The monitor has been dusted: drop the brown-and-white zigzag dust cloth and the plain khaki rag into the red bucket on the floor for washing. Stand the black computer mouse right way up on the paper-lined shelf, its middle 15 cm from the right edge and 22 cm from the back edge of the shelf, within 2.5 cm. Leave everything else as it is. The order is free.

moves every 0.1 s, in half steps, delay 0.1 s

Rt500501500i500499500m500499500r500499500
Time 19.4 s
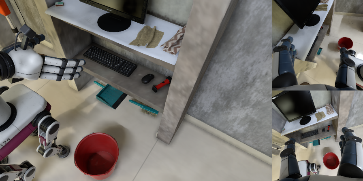C552 R449591352544545577578523442126t500425645i523574647m500574647r477574647e429508363 L366603482581559499483523404126t500576645i523426647m500426647r477426647e243548494

R508504506496498501500t500509500i500491500m500491500r500491500
R522510517490496503500t500512500i500488500m500488500r500488500
R539516532485494504500t500511500i500489500m500489500r500489500
R552522543481492506500t500509499i500490499m500490499r500490499
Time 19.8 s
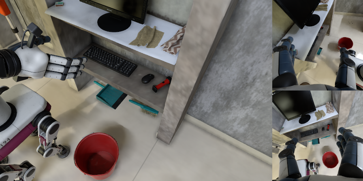C552 R453593356541551576579521443109t500435646i523562647m500562647r477562647e430509370 L366603482580559500483523404126t500576645i523426647m500426647r477426647e243548494

R561528553477490507500t500507499i500489499m500489499r500489499
R568534561475490507500t500506500i500489500m500489500r500489500
R571536571474492505500t500506500i500488500m500488500r500488500
R570538575476494503500t500507500i500487500m500487500r500487500
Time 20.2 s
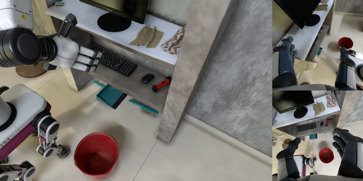C552 R467600368533565568582516446090t500442645i523550647m500550647r477550647e429516391 L366603482580559500483523404126t500576645i523426647m500426647r477426647e243548494

R567540578480496502500t500508500
R565542579482496501500t500509500i500495500m500495500r500495500
R560542583485498498500t500510499i500497500m500497500r500497500
R556542584486500496500t500510499
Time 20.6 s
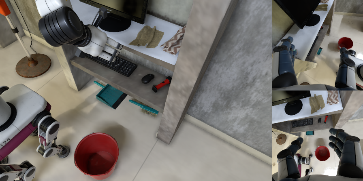C552 R480609385529574560584510447072t500451645i523540646m500540646r477540646e426525407 L366603482580559500483523404126t500576645i523426647m500426647r477426647e243548494

R552542585490502495500t500502500i500497500m500497500r500497500
R549544588493504492500t500513499i500491499m500491499r500491499
R547544590495506491500t500503500i500499500m500499500r500499500e473548558
R547544590493504492500t500516498i500494499m500494499r500494499
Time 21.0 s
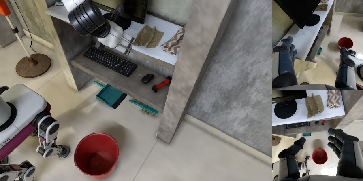C552 R492620405534577554583502445057t500460645i523535646m500535646r477535646e421535419 L366603482580559500483523404126t500576645i523426647m500426647r477426647e243548494

R547544590493504492500t500499500i500504500m500504500r500504500
R547544588495504491500
R547542588495502491500i500505501m500505501r500505501e493526519
R549542590493500492500e505510503
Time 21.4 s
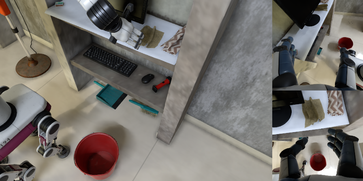C552 R501628422538577551583496444059t500461645i523538646m500538646r477538646e419543426 L366603482580559500483523404126t500576645i523426647m500426647r477426647e243548494

R551540587491498492500e514512498
R551538581491496492500e514530506
R550536571494498493500e518546511
R548538563496498495500e521548508
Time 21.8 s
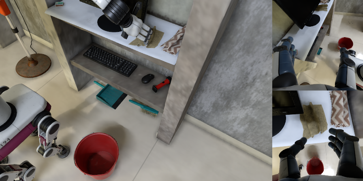C552 R512638440540578547583489446062t500459645i523539647m500539647r477539647e422549427 L366603482581559500483523404126t500576645i523426647m500426647r477426647e243548494

R542534552e522544504
R535528542499500498500
R530522531
R524518524
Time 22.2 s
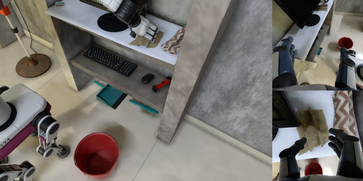C552 R519643448541579547584488446062t500459645i523539647m500539647r477539647e427557427 L366603482581559500483523404126t500576645i523426647m500426647r477426647e243548494

R515512514
R506504507
hold
hold
hold
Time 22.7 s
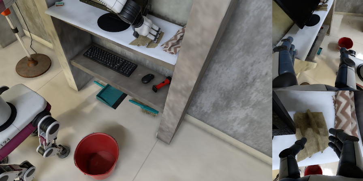C552 R520645450541578547584488446062t500459645i523539647m500539647r477539647e428559427 L366603482581559500482523404126t500576645i523426647m500426647r477426647e243548494

R502504499
R502508501
R503510503
R503508503
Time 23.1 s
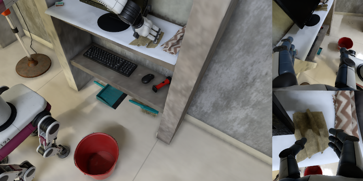C552 R521646451541578547584488446062t500459645i523539647m500539647r477539647e428560427 L366603482580559499482523404126t500576645i523426647m500426647r477426647e243548494

R503508503
R503508503
R501510504
R501510504
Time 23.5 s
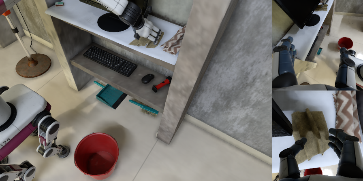C552 R521648451541578547584488446062t500459645i523539647m500539647r477539647e429562427 L366603482581559500482523404126t500576645i523426647m500426647r477426647e243548494

R502508501
R502508501
R503508503
R503508503
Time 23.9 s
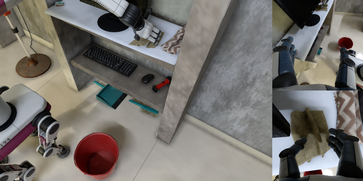C552 R522650452541578547584488446062t500459645i523539647m500539647r477539647e430563427 L366603482581559500482523404126t500576645i523426647m500426647r477426647e243548494

R502510501
R502510499e507502496
R500500500
hold
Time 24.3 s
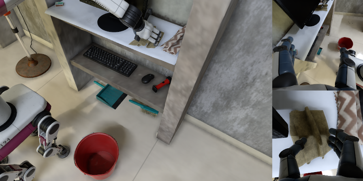C552 R522651452541578547583488446062t500459645i523539647m500539647r477539647e431563426 L366603482581559500483523404126t500576645i523426647m500426647r477426647e243548494

hold
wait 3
Rt500503500i500497500m500497500r500497500
Rt500505500i500495500m500495500r500495500
Ri500495500m500495500
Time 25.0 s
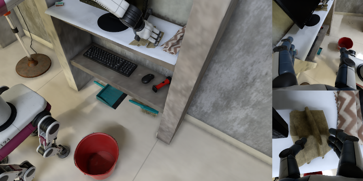C552 R522651452541578547584488446059t500461645i523537647m500537647r477538647e431563426 L366603482581559500482523404126t500576645i523426647m500426647r477426647e243548494

Rt500505500i500495500m500495500r500495500
Rt500505500i500495500m500495500r500495500
Rt500505500i500495500m500495500r500495500
Rt500505500i500495500m500495500r500495500
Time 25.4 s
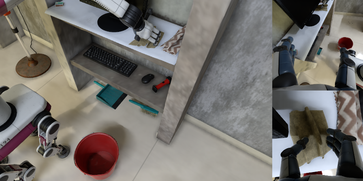C552 R522650452541578547584488446047t500467645i523531647m500531647r477535647e431563426 L366603482581559500482523404126t500576645i523426647m500426647r477426647e243548494

Rt500505500i500495500m500495500r500495500
Rt500505500i500494500m500494500r500495500
Rt500505500i500494500m500494500r500494500
Rt500505500i500494500m500494500
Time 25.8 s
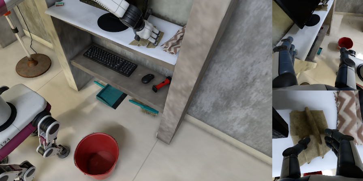C552 R522650452541578547584488446036t500471645i523526647m500526647r477533647e431563426 L366603482581559500482523404126t500576645i523426647m500426647r477426647e243548494

Rt500505500i500494500m500494500r500494500
Rt500505500i500494500m500494500r500494499
Rt500505500i500494500m500494500r500494499
Rt500505500i500494500m500494500r500494499
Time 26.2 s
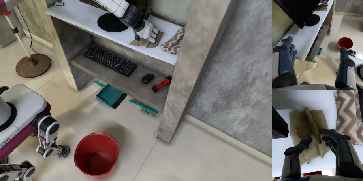C552 R522650452541578546584488446024t500477645i523519647m500519647r477530647e430563426 L366603482581559500482523404126t500576645i523426647m500426647r477426647e243548494

Rt500505500i500494500m500494500r500494500
R500500500t500505500i500494500m500494500
R497490497t500504500i500494500m500494500
R493478492t500504501i500494500m500494500r500494500e490486503
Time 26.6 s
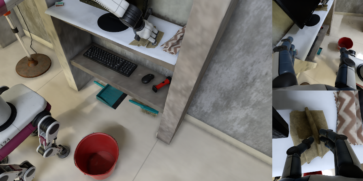C552 R522650452541578547584488446012t500482645i523512647m500512647r477526647e430562426 L366603482580559499482523404126t500576645i523426647m500426647r477426647e243548494

R489458484t500504501i500494500m500494500r500494500
R484444475t500505500i500494500m500494500r500494500
R480436466t500506500i500494500m500494500r500494500
R473432458t500506500i500494500m500494500r500494500
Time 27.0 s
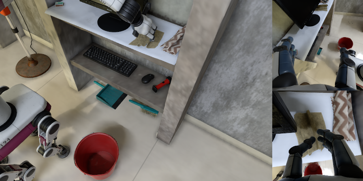C552 R519639447541578547583488446001t500487645i523505647m500505647r477519647e426554426 L366603482581559499482523404126t500576645i523426647m500426647r477426647e243548494

R470434455t500506500i500499500m500499500r500494500
R473444456t500506499i500500499m500500499r500494499e472454496
R476458461t500505499r500494499
R480468468r500494500
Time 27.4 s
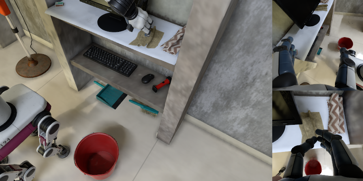C552 R513627438542578547583488446000t500491645i523503646m500506648r477513646e421543425 L366603482580559499482523404126t500576645i523426647m500426647r477426647e243548494

R488480481
R495492491r500496500
Rr500495500
Rt500511495i500495498m500492497r500495498
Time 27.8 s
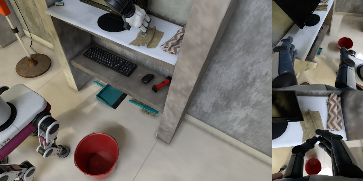C552 R511624435541578547584488446000t500492645i523504646m500507648r477507647e419541424 L366603482580559499482523404126t500576645i523426647m500426647r477426647e243548494

Rt500518491i500492496m500489495r500493496
R504508505498494501500t500508494i500500498m500497497r500501498
R510518512494490502500t500486500i500520502m500512499r500519502
R518532520491486505500t500474501i500535503m500525499r500527503
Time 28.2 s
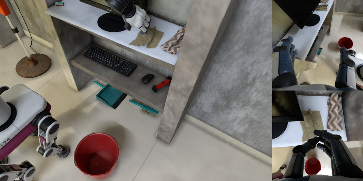C552 R513627437538580546586488451003t500491643i523509645m500512647r477512646e421542424 L366603482581559500483523404126t500576645i523426647m500426647r477426647e243548494

R522540525489480505500t500469502r500522502
R524554531489478505500t500475501i500521500m500519500r500519500
R527564534488478503500t500485500i500510500
R524564533490482503500
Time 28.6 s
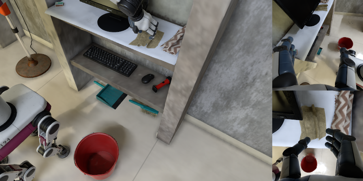C552 R517637442529585545593487464051t500465645i523534647m500534647r477533647e429552424 L366603482581559500483523404126t500576645i523426647m500426647r477426647e243548494

R521558527492486502500m500502500
R515548523496492501500
R511540516498496501500
R508530512
